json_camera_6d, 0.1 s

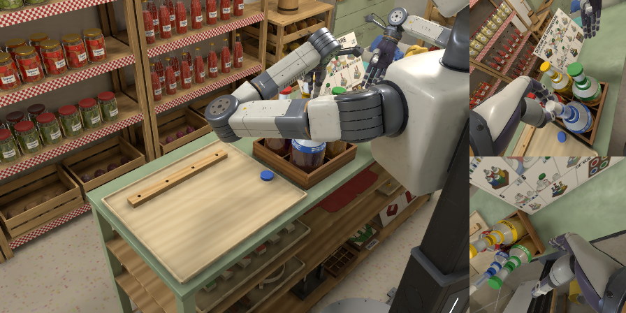R 488 -300 1541, -48 76 -44, -2 50 87, 96, tips 15 -12 123, 21 106 124, 4 106 125, -13 107 122, -28 104 102. L 249 -202 1326, 1 79 61, 4 61 -79, 17, tips 15 -28 124, 24 -61 126, 6 -59 125, -10 -42 56, -22 -42 51. Base. Camera 963, 0 -80 -61
{"right": {"position": [0.488, -0.300, 1.541], "rotation": [-0.877, -0.424, 0.228, -0.015, 0.498, 0.867], "gripper": 0.096, "thumb": [0.015, -0.012, 0.123], "index": [0.021, 0.106, 0.124], "middle": [0.004, 0.106, 0.125], "ring": [-0.013, 0.107, 0.122], "little": [-0.028, 0.104, 0.102]}, "left": {"position": [0.249, -0.202, 1.326], "rotation": [0.999, -0.034, 0.021, 0.037, 0.606, -0.795], "gripper": 0.017, "thumb": [0.015, -0.028, 0.124], "index": [0.024, -0.061, 0.126], "middle": [0.006, -0.059, 0.125], "ring": [-0.010, -0.042, 0.056], "little": [-0.022, -0.042, 0.051]}, "base": [0.000, 0.000, 0.000]}

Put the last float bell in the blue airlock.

{"right": {"position": [0.487, -0.300, 1.541], "rotation": [-0.877, -0.423, 0.228, -0.015, 0.498, 0.867], "gripper": 0.096, "thumb": [0.015, -0.012, 0.123], "index": [0.021, 0.106, 0.124], "middle": [0.004, 0.106, 0.125], "ring": [-0.013, 0.107, 0.122], "little": [-0.028, 0.104, 0.102]}, "left": {"position": [0.248, -0.198, 1.329], "rotation": [0.999, -0.034, 0.021, 0.037, 0.606, -0.795], "gripper": 0.002, "thumb": [0.016, -0.040, 0.122], "index": [0.023, -0.053, 0.123], "middle": [0.006, -0.055, 0.124], "ring": [-0.011, -0.043, 0.056], "little": [-0.021, -0.042, 0.051]}, "base": [0.000, 0.000, 0.000]}
